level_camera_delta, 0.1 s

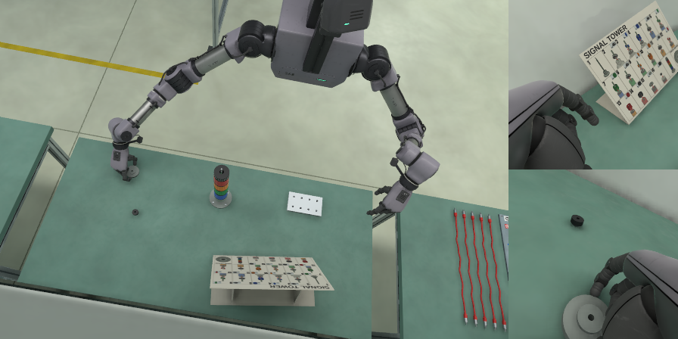R -407 1447 613, 20 98 -4, -27 2 -96, 37, tips 15 11 114, 24 81 115, 5 43 74, -11 40 66, -27 37 60. L 558 1137 393, -22 97 12, 38 -3 93, 48, tips 15 -3 124, 24 -90 126, 5 -43 74, -11 -40 66, -27 -38 59. Base. Camera 1452, 9 91 41, 99 -10 0

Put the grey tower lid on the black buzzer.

R499501500500500500494t500505494i500496494m500500500r500500500l500500500 L500500500500500500501t500500500i500500500m500500500r500500499l500500500
